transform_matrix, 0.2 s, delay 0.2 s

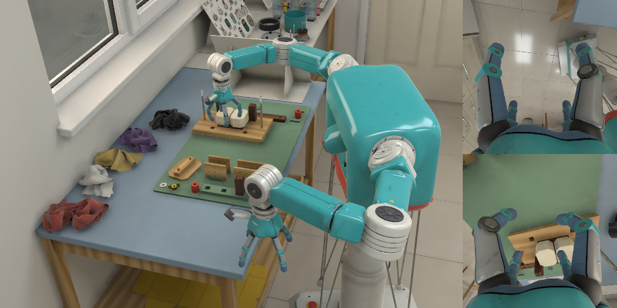R 467 -390 149, 0 0 -100, 13 -99 0, 95, tips 0 -53 123, 42 0 123, 0 56 123, -58 0 123. L 384 397 219, 0 0 -100, 51 -86 0, 126, tips 0 73 123, 73 0 123, 0 -73 123, -73 0 123. Base. Camera 460 1419 1224, -1 -82 -57, -100 5 -6
right matrix: 0.992 0.127 0.001 0.467 0.127 -0.992 0.001 -0.390 0.001 -0.001 -1.000 0.149; gripper: 0.095; thumb: 0.000 -0.053 0.123; index: 0.042 0.000 0.123; middle: 0.000 0.056 0.123; ring: -0.058 0.000 0.123
left matrix: 0.863 0.506 -0.001 0.384 0.506 -0.863 -0.003 0.397 -0.002 0.001 -1.000 0.219; gripper: 0.126; thumb: 0.000 0.073 0.123; index: 0.073 0.000 0.123; middle: 0.000 -0.073 0.123; ring: -0.073 0.000 0.123
base: 0.000 0.000 0.000

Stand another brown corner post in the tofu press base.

right matrix: 0.915 0.404 0.000 0.459 0.404 -0.915 0.000 -0.320 0.000 0.000 -1.000 0.149; gripper: 0.070; thumb: 0.000 -0.044 0.123; index: 0.026 0.000 0.123; middle: 0.000 0.037 0.123; ring: -0.038 0.000 0.123
left matrix: 0.863 0.505 -0.001 0.384 0.505 -0.863 -0.003 0.397 -0.003 0.002 -1.000 0.219
base: 0.000 0.000 -0.001
